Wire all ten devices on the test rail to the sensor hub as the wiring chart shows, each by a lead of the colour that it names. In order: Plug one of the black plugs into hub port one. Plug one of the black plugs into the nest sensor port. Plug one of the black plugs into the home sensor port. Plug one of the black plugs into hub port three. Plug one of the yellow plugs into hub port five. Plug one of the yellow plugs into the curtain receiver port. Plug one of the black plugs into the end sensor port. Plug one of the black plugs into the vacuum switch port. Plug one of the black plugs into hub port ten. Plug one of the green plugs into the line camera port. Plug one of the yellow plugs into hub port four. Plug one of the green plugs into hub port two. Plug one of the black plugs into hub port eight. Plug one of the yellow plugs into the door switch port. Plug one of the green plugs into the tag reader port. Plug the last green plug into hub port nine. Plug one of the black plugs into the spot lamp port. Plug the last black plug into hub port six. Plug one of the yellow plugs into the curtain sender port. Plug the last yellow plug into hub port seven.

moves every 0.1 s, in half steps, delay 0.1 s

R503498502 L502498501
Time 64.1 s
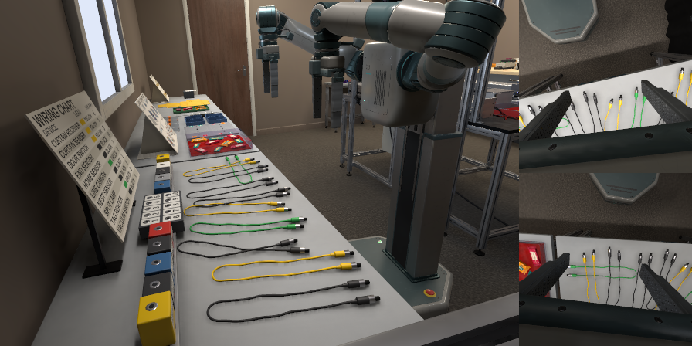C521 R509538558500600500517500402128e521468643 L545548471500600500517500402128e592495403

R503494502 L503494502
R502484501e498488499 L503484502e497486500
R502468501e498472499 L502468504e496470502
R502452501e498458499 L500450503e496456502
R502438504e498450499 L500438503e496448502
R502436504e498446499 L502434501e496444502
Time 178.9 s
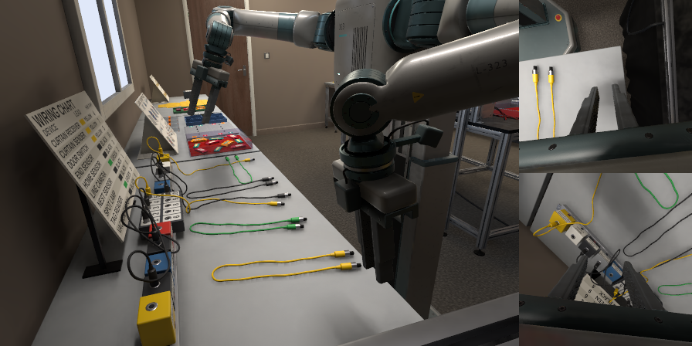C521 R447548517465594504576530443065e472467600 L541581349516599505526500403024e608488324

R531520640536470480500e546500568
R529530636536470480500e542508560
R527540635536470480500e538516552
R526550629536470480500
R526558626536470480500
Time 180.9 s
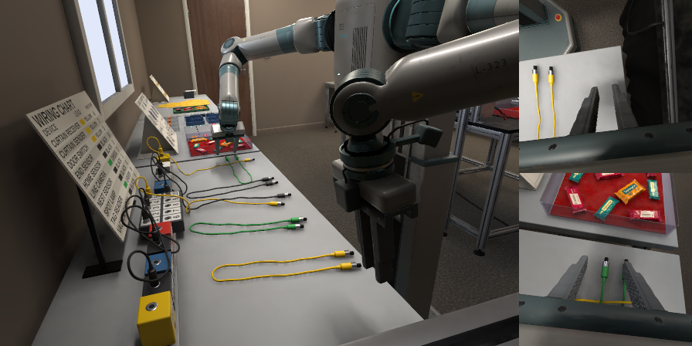C521 R458599581482576562596500527065e476497607 L541580349516599505526500403024e608488324

R503518502498502499460
R504534501
R506542502
R504536501e501530493
R502526501e504528498
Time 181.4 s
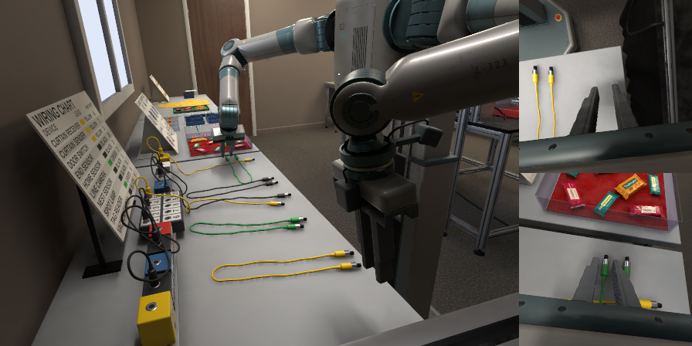C521 R458604581483577562596499527025e476501606 L541580349516599505526500403024e608488324

R502516501e506522502
Re506516505
hold
hold
R502500501499500502476
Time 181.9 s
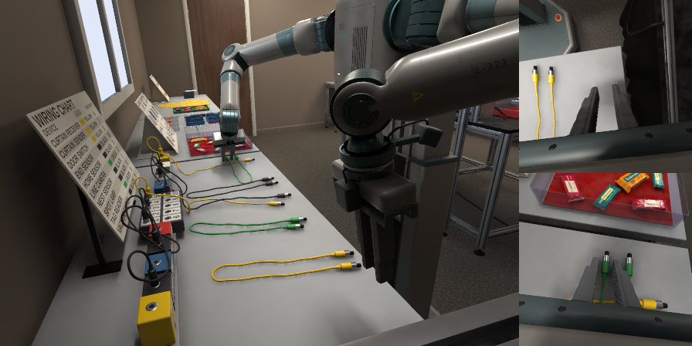C521 R458607581483577562596499527025e477504607 L541580349516599505526500403024e608488324

hold
hold
R502498501
hold
hold
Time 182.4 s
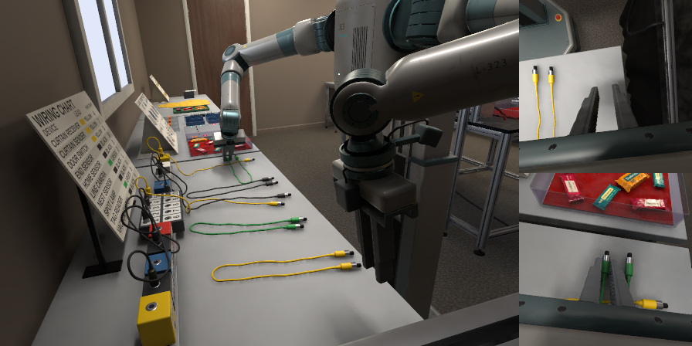C521 R458607581483577562596500527014e477504607 L541580349516599505526500403024e608488324

R499468494494502501500
R494436485486506502500
R486406466472510504500
R478392447464516505500
R469392428458518505500
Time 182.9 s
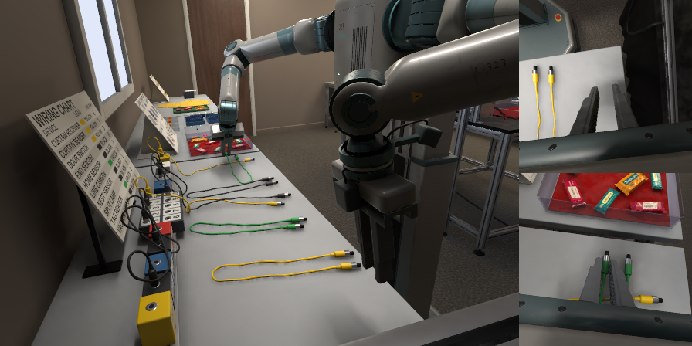C521 R457597578484582554597504523014e481496614 L541580349516599505526500403024e608488324

R462398415455518506500e516442522
R458406404454518507500
R454414396454518507500
R453422390454518507500
R452428389454518507500
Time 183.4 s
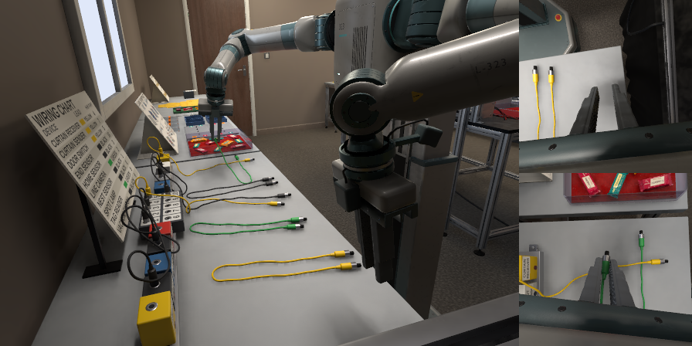C521 R449578559486595528599513507013e483487617 L541581349517599505526500403024e608488324

R450436385454518507500
R449442382452518506500
R447450378452518506500e482492478
R446456377452518506500e480496477
R444464376454518507500
